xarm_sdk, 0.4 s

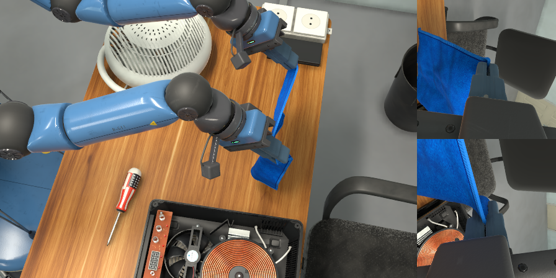R 851 -62 275, 72 0 -69, 69 -8 72, 6. L 842 146 273, 72 -1 -70, 69 -9 72, 2. Camera 809 -438 1108, -10 41 -90, 98 20 -1
right.set_servo_cartesian([850.7, -61.7, 275.0, 134.1, -3.3, 86.6])
right.set_gripper_position(54)
left.set_servo_cartesian([842.3, 145.7, 272.9, 134.2, -3.4, 86.1])
left.set_gripper_position(16)

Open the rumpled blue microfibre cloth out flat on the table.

right.set_servo_cartesian([850.2, -62.6, 274.5, 134.1, -3.5, 86.6])
right.set_gripper_position(3)
left.set_servo_cartesian([842.0, 146.8, 272.7, 134.2, -3.5, 86.3])
left.set_gripper_position(1)
